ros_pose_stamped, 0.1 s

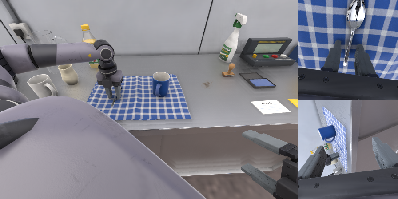R 397 -37 92, 40 78 -48, -21 -43 -88, 94. L 343 474 22, 0 0 -100, 59 -81 0, 30. Head 42 43. Camera 120 56 410, 54 49 -68, 67 -74 0
right_pose: {position: {x: 0.3969, y: -0.0369, z: 0.0917}, orientation: {x: -0.835, y: 0.200, z: -0.122, w: 0.497}}
right_gripper: {position: 0.0936}
left_pose: {position: {x: 0.3427, y: 0.4736, z: 0.0221}, orientation: {x: -0.951, y: -0.309, z: 0.001, w: 0.002}}
left_gripper: {position: 0.0303}
head: {pan: 0.734, tilt: 0.750}

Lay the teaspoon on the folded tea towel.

right_pose: {position: {x: 0.3969, y: -0.0370, z: 0.0917}, orientation: {x: -0.835, y: 0.200, z: -0.122, w: 0.497}}
left_pose: {position: {x: 0.3425, y: 0.4734, z: 0.0547}, orientation: {x: -0.951, y: -0.309, z: 0.000, w: 0.002}}
head: {pan: 0.735, tilt: 0.748}
